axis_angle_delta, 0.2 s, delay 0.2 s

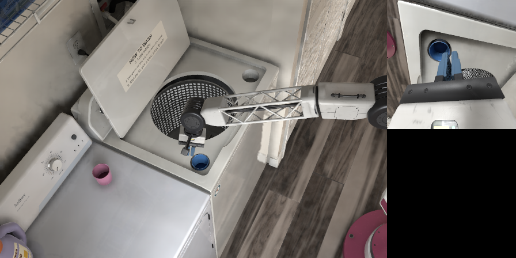R 431 954 88, -15 22 -96, 38 91 15, 6. Camera -420 1085 1497, 55 -10 -83, -29 -95 -8

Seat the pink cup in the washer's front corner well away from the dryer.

position: 0.9 6.9 2.4; rotation: 0.44 0.44 -0.78 17.8; gripper: 7.3
